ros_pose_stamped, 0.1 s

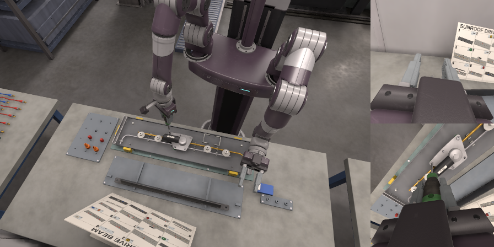R 365 -200 214, -1 -1 -100, 37 93 -1, 31. L 506 214 220, 100 6 -7, 6 -100 0, 45. Base. Camera 768 104 1015, -44 -23 -87, -43 90 -2
right_pose: {position: {x: 0.3646, y: -0.2003, z: 0.2143}, orientation: {x: -0.189, y: -0.982, z: 0.004, w: 0.002}}
right_gripper: {position: 0.0314}
left_pose: {position: {x: 0.5057, y: 0.2139, z: 0.2196}, orientation: {x: -0.732, y: -0.020, z: -0.681, w: 0.020}}
left_gripper: {position: 0.0449}
base: {forward: 0.0000, left: 0.0000, turn_left: 0.000}

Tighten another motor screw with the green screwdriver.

right_pose: {position: {x: 0.3644, y: -0.2008, z: 0.2145}, orientation: {x: -0.189, y: -0.982, z: 0.004, w: 0.002}}
right_gripper: {position: 0.0002}
left_pose: {position: {x: 0.5057, y: 0.2139, z: 0.2193}, orientation: {x: -0.732, y: -0.021, z: -0.681, w: 0.020}}
base: {forward: 0.0001, left: 0.0002, turn_left: 0.000}
